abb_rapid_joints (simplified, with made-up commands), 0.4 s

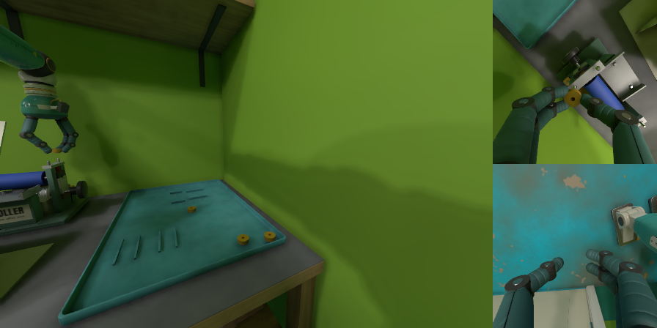R joints -1 34 -76 53 -31 -18 37, -83 -336 347, 0 0 -100, 34 94 0, 33, tips 0 -26 146, 12 24 147, -12 24 147. L joints 101 126 -117 45 -59 85 144, 99 827 999, 0 0 -100, -87 -50 0, 14, tips 0 15 143, 12 -17 145, -12 -15 145. Torso joints 450. Base. Head 46 11. Camera 170 67 1047, 68 70 -19, 72 -70 0
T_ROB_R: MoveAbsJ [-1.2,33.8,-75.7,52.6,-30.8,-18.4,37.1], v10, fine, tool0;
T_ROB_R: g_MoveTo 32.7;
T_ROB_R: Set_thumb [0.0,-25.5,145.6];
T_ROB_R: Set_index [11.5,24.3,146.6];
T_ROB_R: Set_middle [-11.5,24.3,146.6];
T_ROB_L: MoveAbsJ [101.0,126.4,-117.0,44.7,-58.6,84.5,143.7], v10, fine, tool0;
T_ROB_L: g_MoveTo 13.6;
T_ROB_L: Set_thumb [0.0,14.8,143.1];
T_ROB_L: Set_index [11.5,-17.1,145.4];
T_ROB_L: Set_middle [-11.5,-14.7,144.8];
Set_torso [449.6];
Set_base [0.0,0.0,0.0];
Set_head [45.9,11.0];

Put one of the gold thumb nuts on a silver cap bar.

T_ROB_R: MoveAbsJ [-1.3,33.8,-75.6,52.5,-30.9,-18.3,37.2], v10, fine, tool0;
T_ROB_R: g_MoveTo 33.2;
T_ROB_R: Set_thumb [0.0,-25.8,145.7];
T_ROB_R: Set_index [11.5,24.5,147.1];
T_ROB_R: Set_middle [-11.5,24.5,147.1];
T_ROB_L: MoveAbsJ [101.7,128.3,-117.6,47.2,-57.8,82.5,143.9], v30, fine, tool0;
T_ROB_L: g_MoveTo 0.0;
T_ROB_L: Set_thumb [0.0,-7.3,132.1];
T_ROB_L: Set_index [11.5,4.5,136.4];
T_ROB_L: Set_middle [-11.5,2.7,137.6];
Set_base [-0.1,0.0,0.0];
Set_head [45.9,10.9];
